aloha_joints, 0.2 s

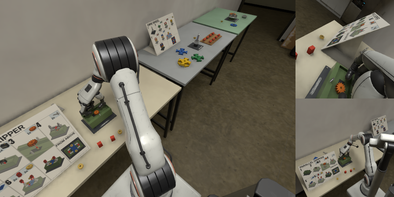R joints 22 33 96 14 85 -154, 571 -73 76, 0 4 -100, 4 100 4, 23, tips 24 36 154, 24 97 156, 9 62 105, -14 59 91, -30 54 82. Torso joints 511. Base. Camera -5 97 756, 45 -50 -74, -74 -67 0
[0.390, 0.570, 1.674, 0.240, 1.487, -2.686, 0.17, 0.024, 0.036, 0.154, 0.024, 0.097, 0.156, 0.009, 0.062, 0.105, -0.014, 0.059, 0.091, -0.030, 0.054, 0.082, 0.511, 0.000, 0.000, 0.000]

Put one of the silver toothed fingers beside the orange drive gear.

[0.390, 0.543, 1.655, 0.211, 1.544, -2.675, 0.17, 0.024, 0.035, 0.154, 0.024, 0.097, 0.156, 0.009, 0.062, 0.105, -0.014, 0.058, 0.093, -0.030, 0.055, 0.084, 0.511, 0.000, 0.000, 0.000]
